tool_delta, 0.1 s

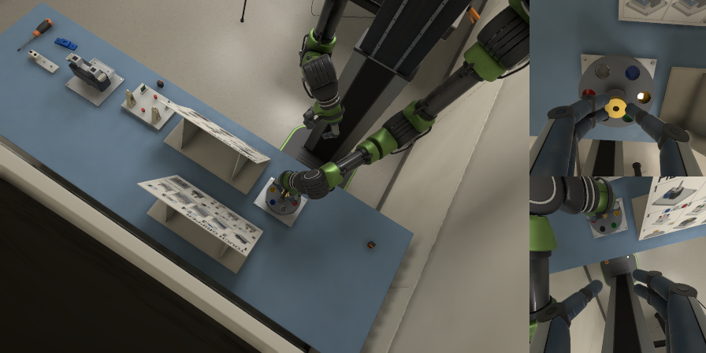R 277 940 509, 1 100 0, -75 1 66, 41, tips 0 -30 145, 12 29 147, -12 29 147. L 210 1199 374, 1 100 0, -83 1 56, 20, tips 0 18 145, 12 -19 146, -12 -19 147. Base. Camera 1328, 10 93 34, 99 -11 0

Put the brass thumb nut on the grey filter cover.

R500500500500500500501t500500500i500500500m500500500 L500501501499500499485t500486495i500511496m500514495 B500500500
